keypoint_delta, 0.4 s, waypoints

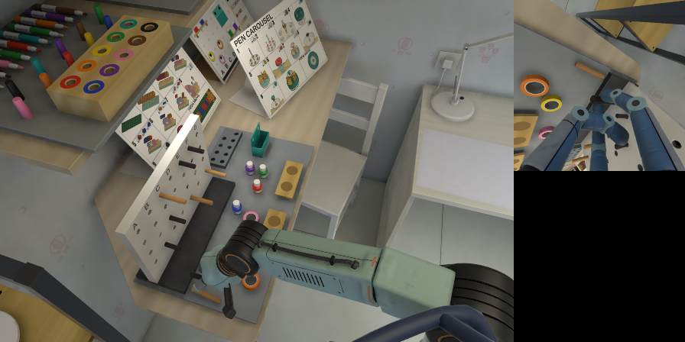R -147 823 338, -42 89 14, -84 -45 30, 18, tips 0 27 99, 12 5 147, -10 4 147. Camera 938, -3 78 62, 100 4 0

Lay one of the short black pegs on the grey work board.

R567546473500497501524513492t500500500i489498495m510498496
